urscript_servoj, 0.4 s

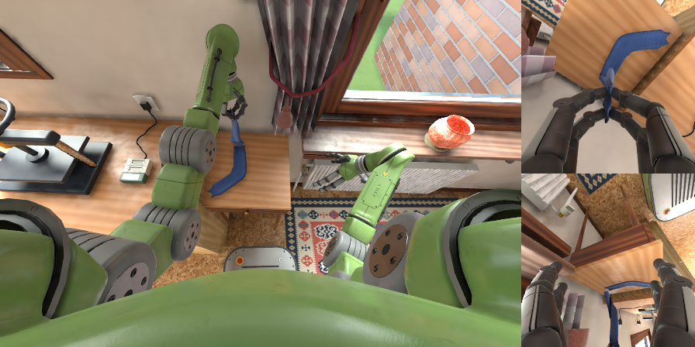R joints 34 -24 54 77 163 136 -44, 438 -270 872, 26 48 -84, -87 50 1, 126, tips 18 -74 147, 18 74 147, -18 74 147, -18 -74 147. L joints -11 31 60 16 51 -136 3, 630 91 1006, 0 1 -100, -51 86 0, 0, tips 18 9 145, 18 -7 143, -18 -9 144, -18 8 144. Torso joints 721. Base. Camera 97 -2 1547, 45 -1 -89, -2 -100 0
servoj([0.5855, -0.4268, 0.9500, 1.3516, 2.8526, 2.3773, -0.7750]) # right
rq_move(0) # right
set_thumb([0.018, -0.074, 0.147]) # right
set_index([0.018, 0.074, 0.147]) # right
set_middle([-0.018, 0.074, 0.147]) # right
set_ring([-0.018, -0.074, 0.147]) # right
servoj([-0.1941, 0.5483, 1.0433, 0.2778, 0.8878, -2.3767, 0.0509]) # left
rq_move(254) # left
set_thumb([0.018, 0.009, 0.145]) # left
set_index([0.018, -0.007, 0.143]) # left
set_middle([-0.018, -0.009, 0.144]) # left
set_ring([-0.018, 0.008, 0.144]) # left
set_torso([0.721])
set_base([0.000, 0.000, 0.0000])

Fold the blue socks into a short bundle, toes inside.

servoj([-0.1959, 0.4292, 1.0940, 0.3283, 0.8733, -2.3441, 0.0416]) # left
rq_move(255) # left
set_thumb([0.019, -0.007, 0.136]) # left
set_index([0.018, 0.014, 0.132]) # left
set_middle([-0.018, 0.015, 0.132]) # left
set_ring([-0.018, -0.015, 0.132]) # left
